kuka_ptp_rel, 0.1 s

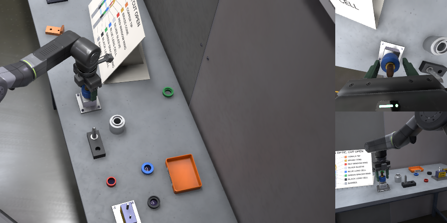R joints -42 48 51 0 80 -166, 575 380 83, 0 0 -100, 47 -88 0, 64. Torso joints 334. Camera 510 -647 1582, 19 51 -84, 98 -18 12

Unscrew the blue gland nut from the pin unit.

PTP_REL {A1 -0.07, A2 0.03, A3 -0.07, A4 0.01, A5 0.05, A6 5.14}
